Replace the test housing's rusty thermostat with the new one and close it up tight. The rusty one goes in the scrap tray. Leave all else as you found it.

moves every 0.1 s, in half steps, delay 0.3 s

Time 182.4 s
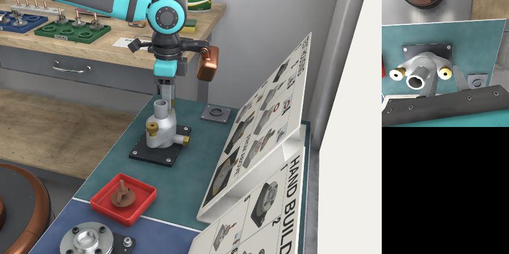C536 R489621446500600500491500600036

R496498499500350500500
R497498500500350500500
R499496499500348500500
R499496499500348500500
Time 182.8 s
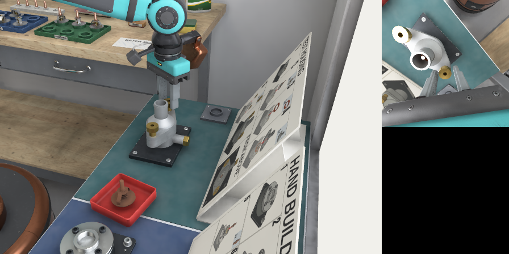C536 R489622446500600500421500561036

R499498499500348500500
R497498500499348501500
R497498500499348501500
R497498500499348501500
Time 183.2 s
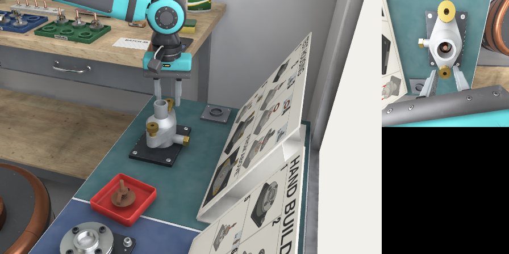C536 R489622446501600500401501483036

R499498499500356500500
R499496499500394500500
R499496499500438500500
hold
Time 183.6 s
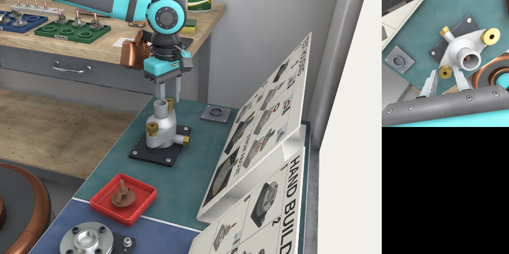C536 R489622446500600500445500416036

hold
hold
hold
R497498500500546500464
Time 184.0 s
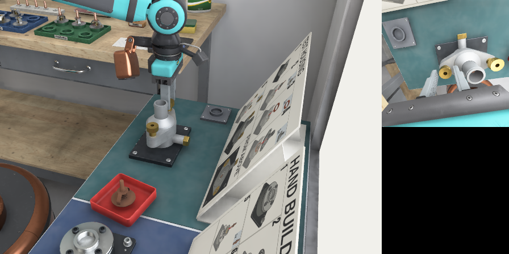C536 R489622446500600500479500402036

R497498500500592500500
R497498500500632500500
R497498500500646500500
R497498500500650500500
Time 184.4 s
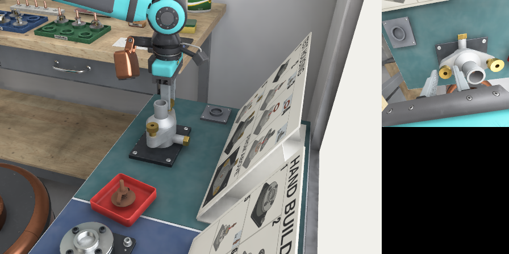C536 R489622446500600500470500405027

R497498500500652500500
R497498500500652500500
R497498500500652500500
R496498499500652500500
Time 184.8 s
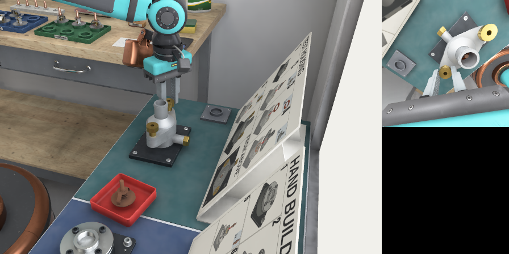C536 R489622446500600500412500453027

R496498499500652500500
R496498499500652500500
R496498499500652500500
R496498499500652500500
